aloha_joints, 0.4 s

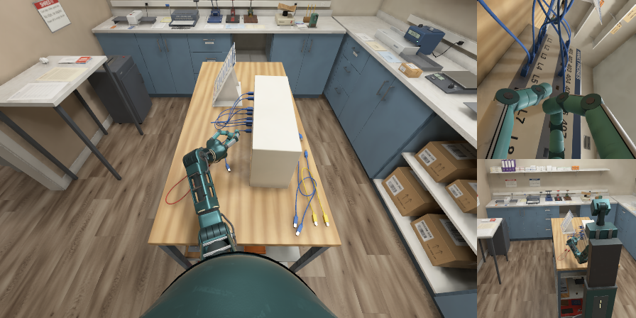R joints -19 28 81 -37 -71 50, 713 34 124, 87 -49 5, -7 -3 100, 20, tips 0 -16 153, -9 -5 134, -25 14 152. Torso joints 677. Base. Head 0 50. Camera 107 0 667, 64 0 -77, 0 -100 0
[-0.328, 0.496, 1.420, -0.642, -1.242, 0.870, 0.14, 0.000, -0.016, 0.153, -0.009, -0.005, 0.134, -0.025, 0.014, 0.152, 0.677, 0.000, 0.000, 0.000, 0.000, 0.872]

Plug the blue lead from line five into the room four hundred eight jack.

[-0.308, 0.509, 1.429, -0.616, -1.319, 0.528, 0.14, 0.000, -0.016, 0.153, -0.009, -0.005, 0.134, -0.025, 0.015, 0.152, 0.677, 0.000, 0.000, 0.000, 0.001, 0.872]
